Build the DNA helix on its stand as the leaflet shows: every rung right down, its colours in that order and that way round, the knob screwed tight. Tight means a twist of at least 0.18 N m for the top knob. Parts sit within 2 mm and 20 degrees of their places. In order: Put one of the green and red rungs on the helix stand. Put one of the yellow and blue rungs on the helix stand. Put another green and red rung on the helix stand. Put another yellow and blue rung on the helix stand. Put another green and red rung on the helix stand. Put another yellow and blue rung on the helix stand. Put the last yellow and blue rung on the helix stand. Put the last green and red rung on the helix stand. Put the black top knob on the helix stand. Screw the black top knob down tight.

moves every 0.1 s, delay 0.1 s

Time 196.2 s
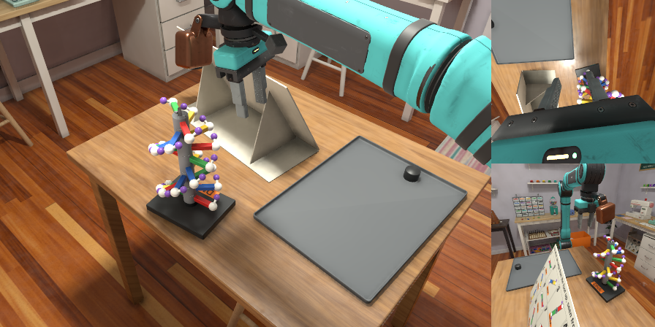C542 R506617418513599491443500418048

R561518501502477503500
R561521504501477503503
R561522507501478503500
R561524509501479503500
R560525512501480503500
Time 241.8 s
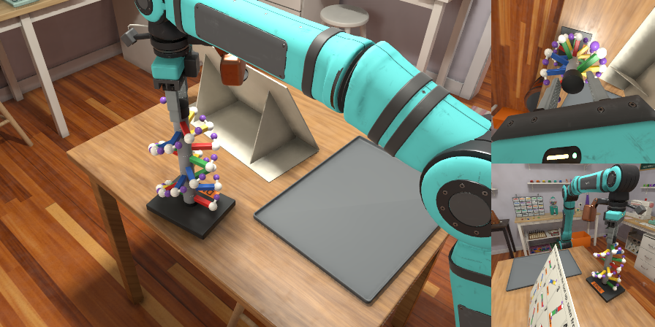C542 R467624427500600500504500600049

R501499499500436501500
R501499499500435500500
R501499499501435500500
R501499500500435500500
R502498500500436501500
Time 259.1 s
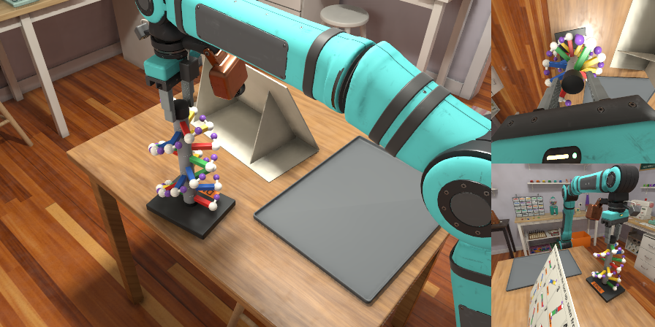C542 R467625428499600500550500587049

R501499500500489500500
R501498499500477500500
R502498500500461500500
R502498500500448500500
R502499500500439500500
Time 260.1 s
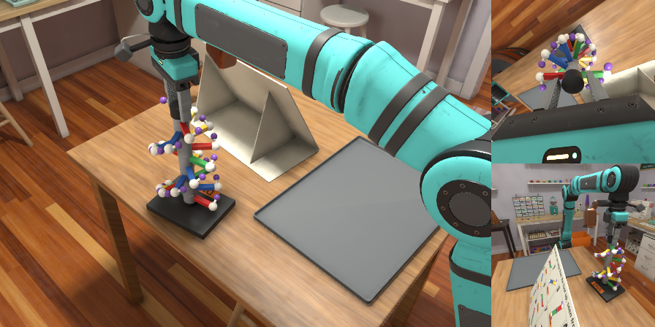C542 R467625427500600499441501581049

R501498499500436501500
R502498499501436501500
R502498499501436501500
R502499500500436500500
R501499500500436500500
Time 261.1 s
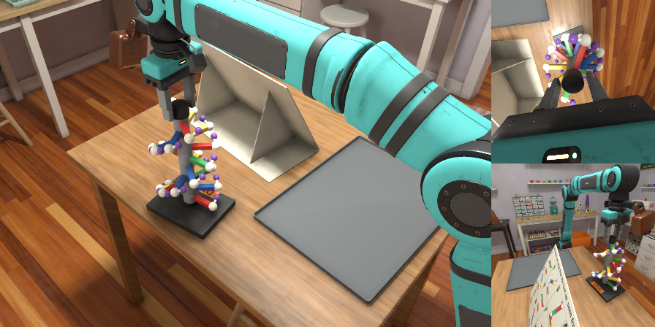C542 R467625427500600500445500416049

R501499500500436500500
R502498500499436500500
R502498500499436500500
R501499500499436500500
R501499499500435500500
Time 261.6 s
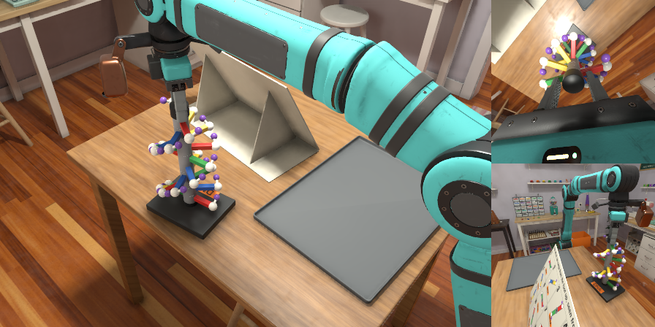C542 R468624427500600500537500407049

R501499499500435500500
R502498499500436500500
R502499500500436500500
R501499500500436500500
R501498500500437500497
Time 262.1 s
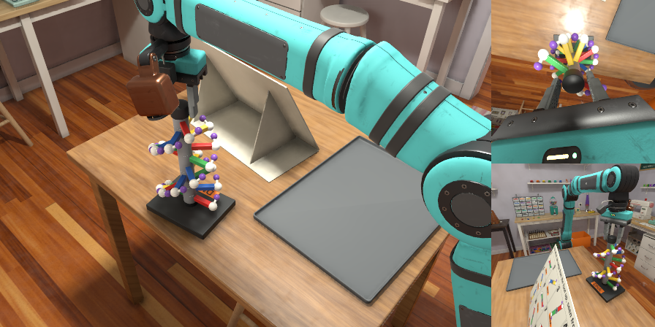C542 R467625428500600500597500478049

R501498499500447500500
R501499499500459500496
R502499499500476500497
R502499500500488500500
hold
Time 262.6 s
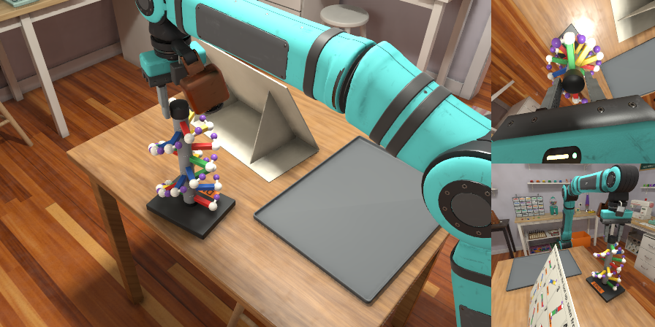C542 R467625428499600500587501549043

R501498500500500500497
hold
R501498499500501500497
hold
R501499499500500500497
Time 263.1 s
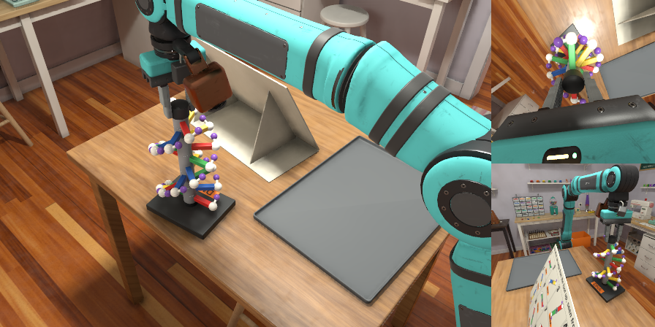C542 R467625428500600500586500551038

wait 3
R501499500500509500500
R501499500500519500500
R501499500500533500500
R501499500500543500500
R501499500500550500500
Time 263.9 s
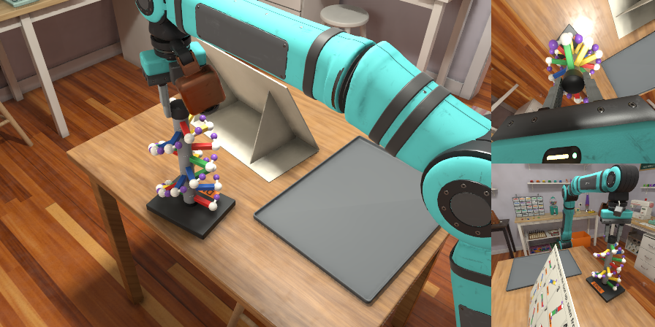C542 R467625428500600500594500535037

R501500500500552500500
R501500500500552500500
R501500500500552500500
R501500500500552500500
R501500500500551500500
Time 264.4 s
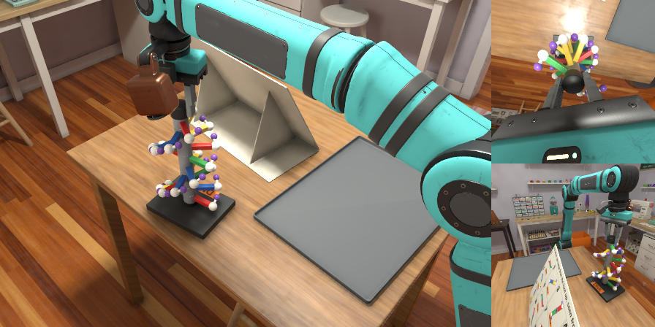C542 R468625428500600500592500461037

R501500500500544500500
R501500500500534500500
R500500500501520501500
hold
hold
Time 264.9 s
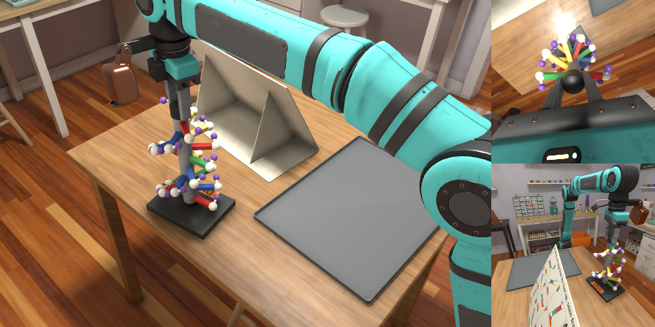C542 R468625427501600500553499415037

R500500500500500500500
hold
hold
hold
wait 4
R500500500501509501500
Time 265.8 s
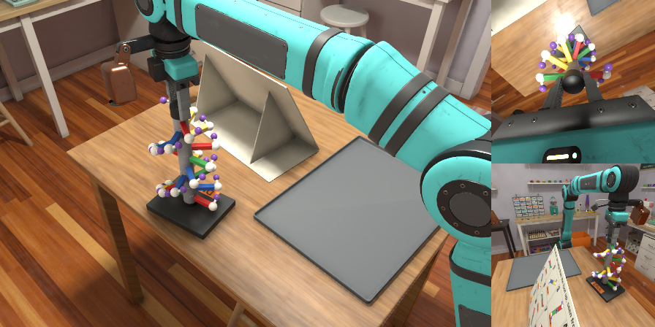C542 R468625427501600500551499414037

R500500500501521500500
R500500500500536500500
R500500500500548500500
R500500500500555501500
R500500500501558501500
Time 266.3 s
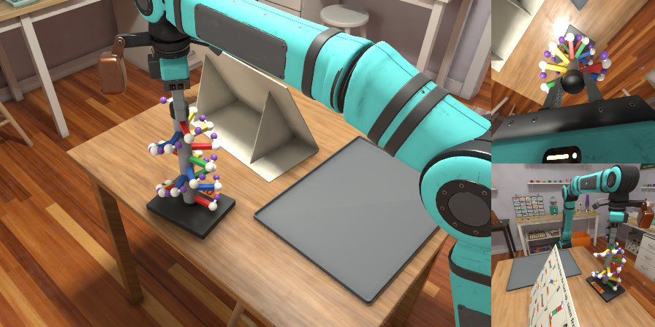C542 R468625427501600499510499400037

R500500500501558501500
R500500500501558500500
R500500500501558500500
R500500500501558500500
R500500500501558500500
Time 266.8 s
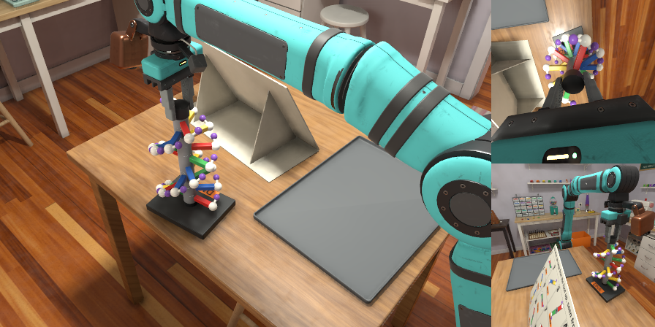C542 R468625427501600499430500428037

R500500500501557500500
R500500500500549500500
R500500500500538500500
R500500500500522500500
R501500500501510500500
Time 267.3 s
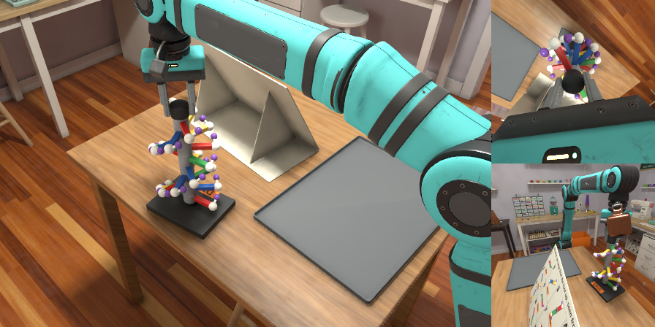C542 R467625427501600499400500493037

hold
hold
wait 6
R500499500500509501500
R501499500500521501500
R501500500500537501500
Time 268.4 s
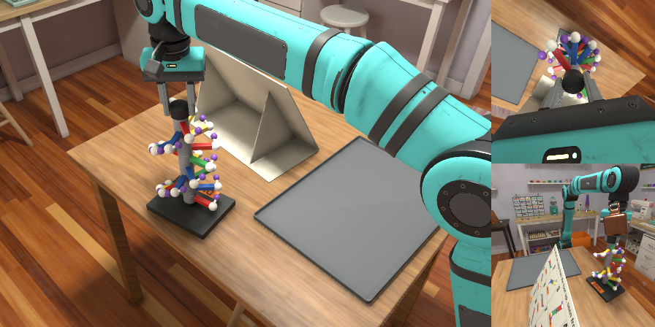C542 R467625427501600500400501499037

R501500500500548500500
R501500500500555500500
R500500500500558500500
R500500500500559500500
R500500500500559500500
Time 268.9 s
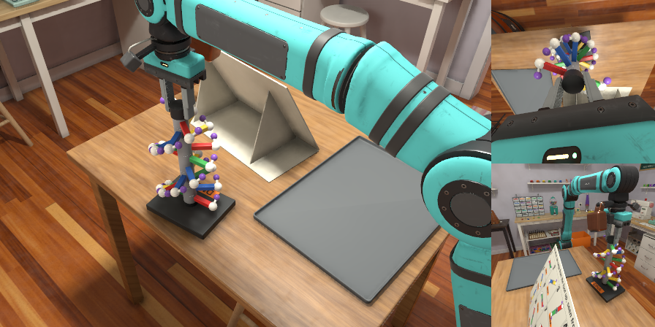C542 R467625427500600499423500563037

R501500500500559500500
R501500500500559500500
R501500500500559500500
R500500500500557500500
R500500500500549500500
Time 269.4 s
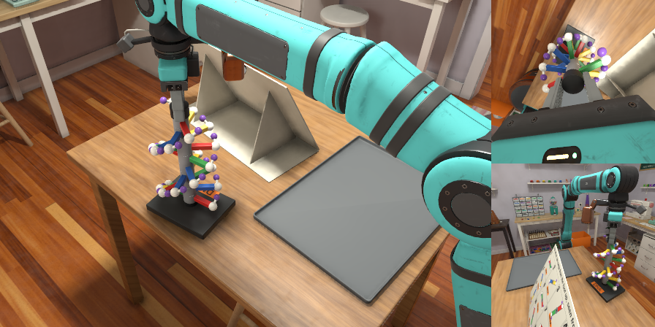C542 R467625427499600500500500600037

R500500500500538500500
R501499500500523500500
R501499500500511500508
hold
hold
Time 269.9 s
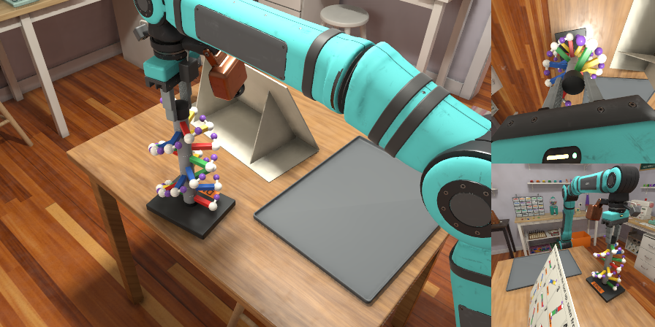C542 R467625428500600500550500587038

hold
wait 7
R502498500500500500504
R502498500500500500514
R502497500500500500512
hold
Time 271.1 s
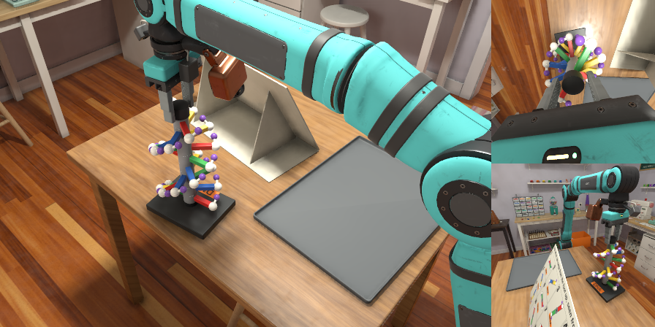C542 R467625428500600500550500587051

R501498499
R501499499500498500500
R501499499500491500500
R501499499500480500500
R502498499500466500500
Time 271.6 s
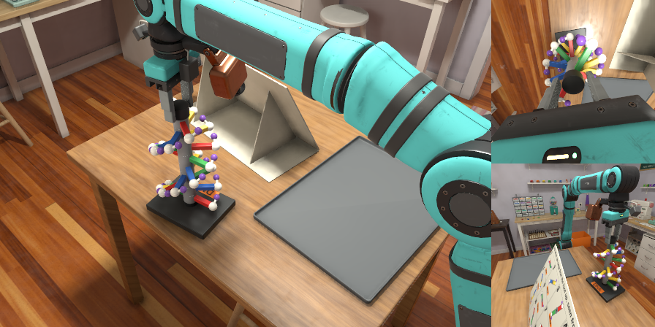C542 R467625428500600500545500589049

R502498499500454500500
R502498499500447500500
R502499499500444500500
R502499499500444500500
R502499499500444500500
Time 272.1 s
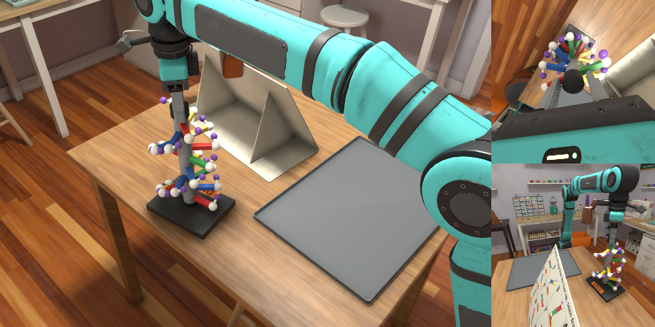C542 R467625427500600500477500597049

R501498500500444501500
R501499500500446501494
R501499500500454501500
R502499499500464500500
R502498499500478500500
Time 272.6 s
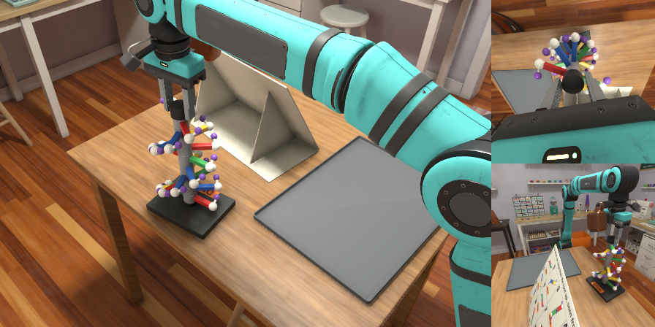C542 R467625427500600499415500553043

hold
hold
R501499500501500500494
hold
hold
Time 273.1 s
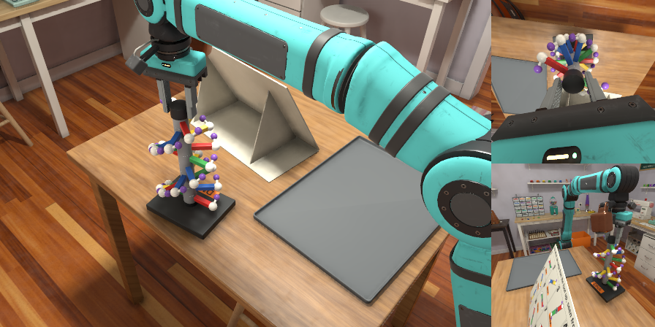C542 R467625427500600500408500540038

R501498499500501501494
hold
hold
R502498499500500500500
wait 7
R501499500500502500500
R501499500500504500500
R501499500500506500500
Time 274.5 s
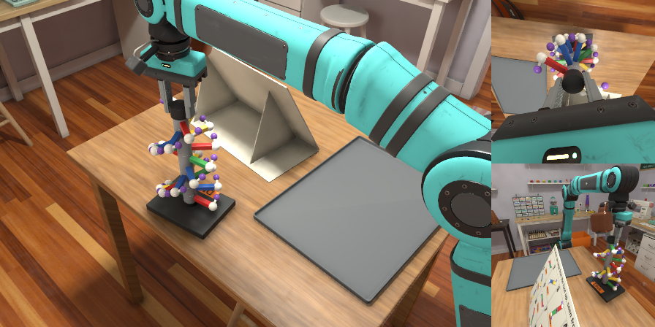C542 R467625427500600500409500541037

R501499500500509500500
R501500500500510500500
R501500500500510500500
R501500500500509500500
R501501500500507500500
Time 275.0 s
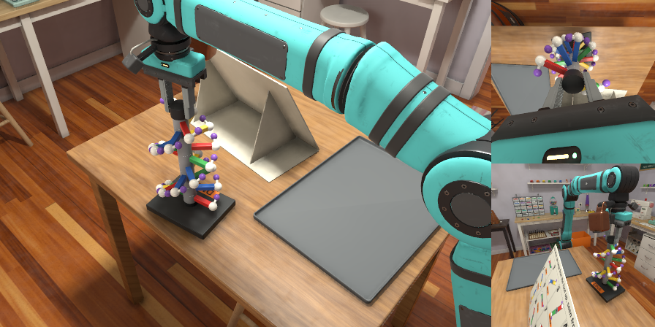C542 R467625427500600500414500550037

hold
hold
hold
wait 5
R501501500500502501500
R501501500500504501500
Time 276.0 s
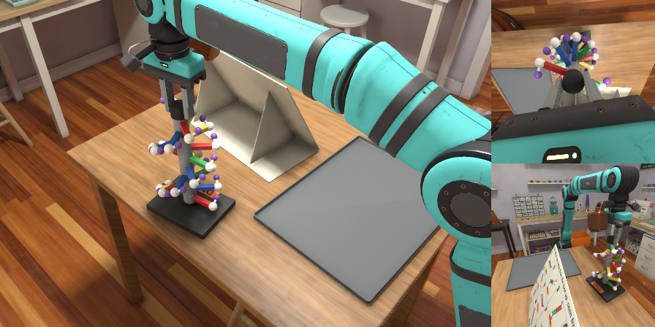C542 R467625427500600500417500555037

R501501500500506500500
R501501500500507500500
R501500500500506500500
R501500500500505500500
hold
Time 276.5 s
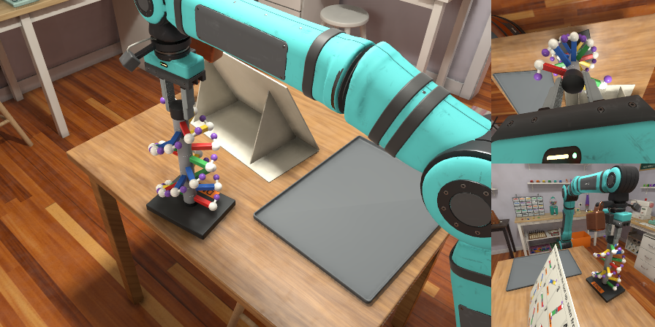C542 R467625427500600499421501561037

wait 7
R501499500
R501498500
R500497500
R500496500
hold
hold
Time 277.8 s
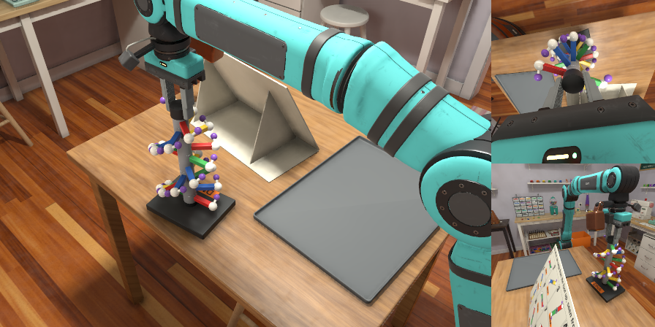C542 R467625427501600499422501562037

hold
R501496499501500501490
R501497499501500501518
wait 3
R501498500
R501492500
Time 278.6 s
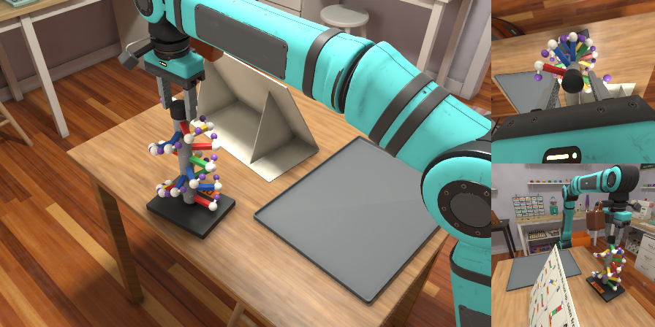C542 R467625427500600500422500562055

R502485500
R503476499
R505468498500500500506
R511460495
R519455493500500500519
